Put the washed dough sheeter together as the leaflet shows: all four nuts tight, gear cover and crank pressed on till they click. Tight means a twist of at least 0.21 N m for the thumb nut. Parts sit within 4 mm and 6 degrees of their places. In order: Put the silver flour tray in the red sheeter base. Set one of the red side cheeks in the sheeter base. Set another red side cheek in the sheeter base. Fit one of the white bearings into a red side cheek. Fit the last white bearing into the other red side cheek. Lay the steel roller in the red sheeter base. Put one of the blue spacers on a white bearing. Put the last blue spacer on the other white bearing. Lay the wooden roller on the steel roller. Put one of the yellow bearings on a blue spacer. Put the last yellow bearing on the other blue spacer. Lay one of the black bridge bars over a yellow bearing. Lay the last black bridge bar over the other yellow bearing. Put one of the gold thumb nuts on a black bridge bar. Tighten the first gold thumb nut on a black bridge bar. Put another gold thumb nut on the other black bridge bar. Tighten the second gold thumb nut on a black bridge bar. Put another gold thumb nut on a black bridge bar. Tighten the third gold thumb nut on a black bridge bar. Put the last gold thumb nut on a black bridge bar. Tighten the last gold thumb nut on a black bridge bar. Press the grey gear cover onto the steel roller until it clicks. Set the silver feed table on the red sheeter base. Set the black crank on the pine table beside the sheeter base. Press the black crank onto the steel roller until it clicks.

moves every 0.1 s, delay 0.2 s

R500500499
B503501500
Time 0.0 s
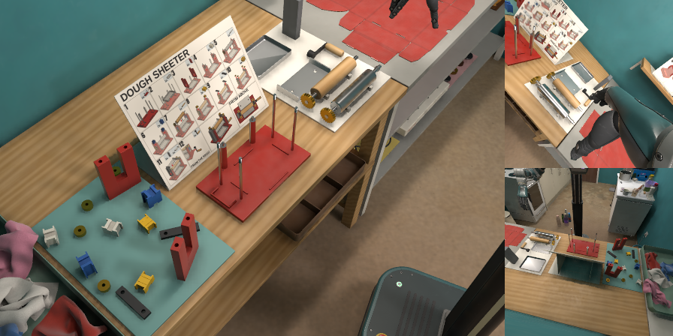C553 R607735554500600500409500541096t515488623i521606624m504606625r487607622l472604602e701708511

B512504500
B525507500
R496500499 B537511500
B547514500
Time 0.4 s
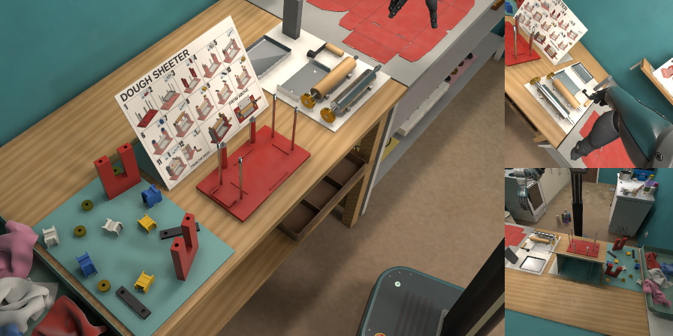C553 R605735554500600500409500541096t515488623i521606624m504606625r487607622l472604602e699708512

B553516500
B556517500
B555516500
B551515500
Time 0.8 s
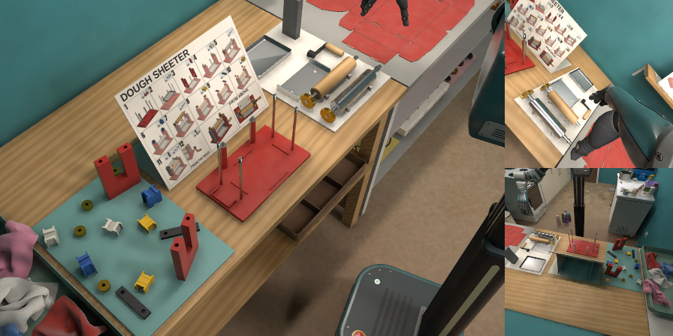C553 R584735557500600500409500541096t515488623i521606624m504606625r487607622l472604602e681708514

B544513500
B534510500
B522506500
B509503499
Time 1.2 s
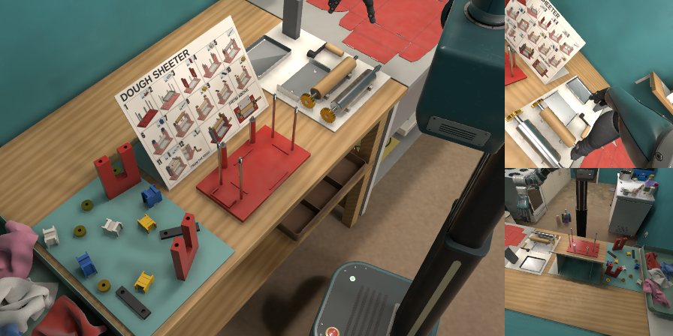C553 R563735559500600500409501541096t515488623i521606624m504606625r487607622l472604602e660708517

hold
hold
R500499498
hold
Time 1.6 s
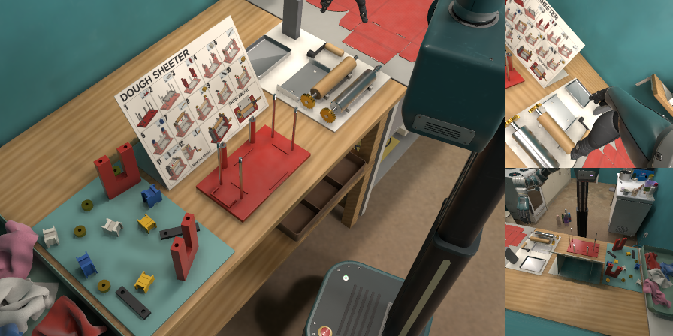C553 R560735560500600500409500541096t515488623i521606624m504606625r487607622l472604602e654708517

hold
hold
hold
hold
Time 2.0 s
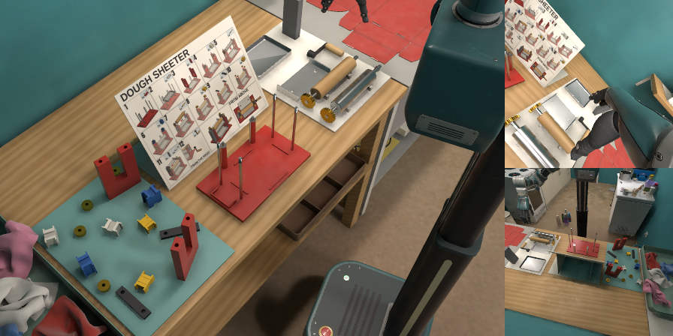C553 R560735560500600500409500541096t515488623i521606624m504606625r487607622l472604602e654708517

hold
R500504499e500505500
R500512499e500513500
R500522499e500521499
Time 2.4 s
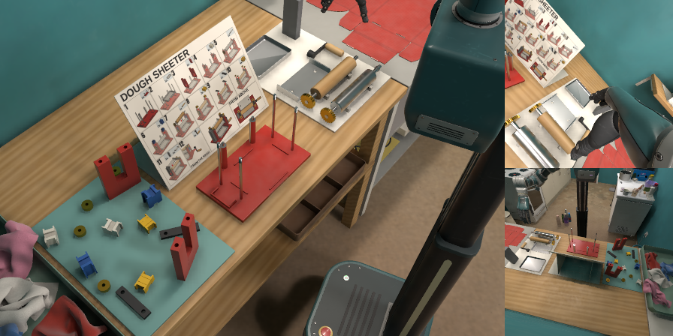C553 R560735560500600500409500541096t515488623i521606624m504606625r487607622l472604602e654708517

R500527499e500524498
R500527498e500524498
R499523498e500522500
R499521498e500522500
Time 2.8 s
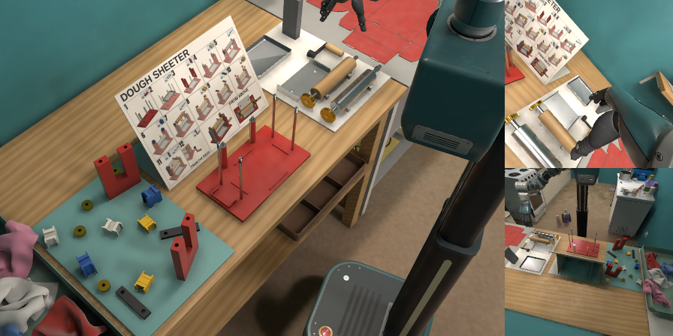C553 R560744560500600500409500541096t515488623i521606624m504606625r487607622l472604602e654715517

R500519499e500521501
R500515499e500520502
hold
hold
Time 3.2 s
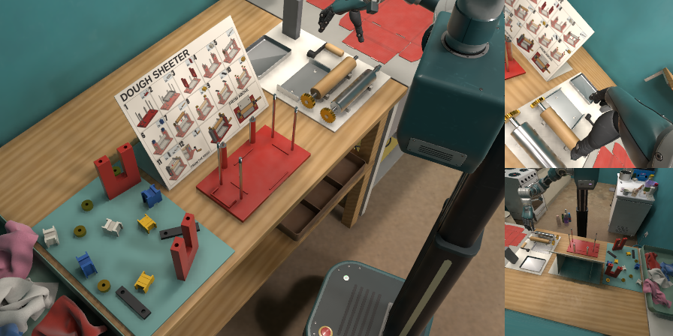C553 R560752560500600500409500541096t515488623i521606624m504606625r487607622l472604602e654724517

hold
hold
hold
Ri500501500
Rt500495498i500506497m500503498r500501500
